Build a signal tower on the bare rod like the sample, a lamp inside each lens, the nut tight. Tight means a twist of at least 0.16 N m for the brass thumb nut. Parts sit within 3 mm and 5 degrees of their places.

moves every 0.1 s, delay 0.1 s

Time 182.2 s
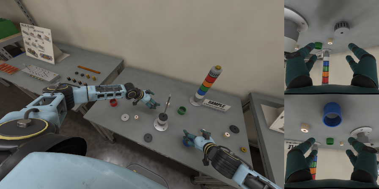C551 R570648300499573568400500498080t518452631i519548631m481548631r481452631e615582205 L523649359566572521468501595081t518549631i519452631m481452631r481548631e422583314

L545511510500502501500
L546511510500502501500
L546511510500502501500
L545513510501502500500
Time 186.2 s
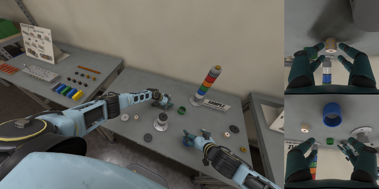C552 R570652298498573568400500497080t518452631i519548631m481548631r481452631e615586204 L549672365566573519472499596031t518523631i519476631m481476631r481523631e463597308

Lt500494500i500505500m500505500r500495500
Lt500494500i500505500m500505500r500495500
Lt500499500i500501500m500505500r500495500
Lm500505500r500495500
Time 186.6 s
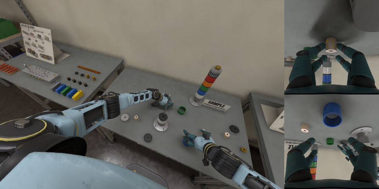C552 R570652298498573568400500497080t518452631i519548631m481548631r481452631e615586204 L549672365566573519472499596023t518518632i519479631m481481631r481518631e463597308

Lt500500499i500500499m500505500r500495500
Lm500505500r500495500
Lm500505500r500495500
Lm500505500r500495500
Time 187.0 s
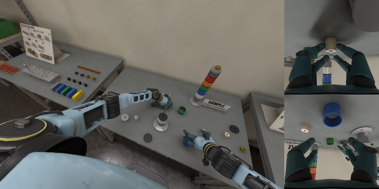C552 R570652298498573568400500497080t518452631i519548631m481548631r481452631e615586204 L549672365566573519472499596024t518518631i519478631m481488631r481512631e463597308

Lm500505500r500495500
Lm500505500r500495500
Lt500498500i500503500m500503499r500498499
Lt500494498i500509497m500508496r500493496
